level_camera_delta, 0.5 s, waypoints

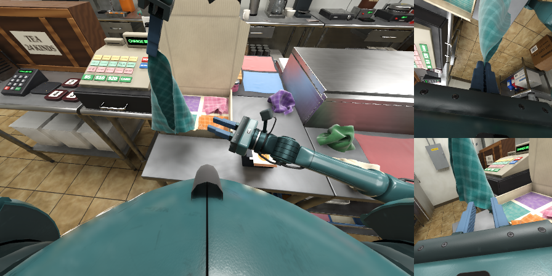R 23 315 300, -89 1 46, 46 0 89, 30. L -120 118 342, -42 91 -3, 7 0 -100, 2. Base. Head 0 52. Camera 496, 0 79 62, 100 0 0

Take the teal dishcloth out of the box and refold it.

R502500501500494500503 L503496501498472496498 B500500500 E499500
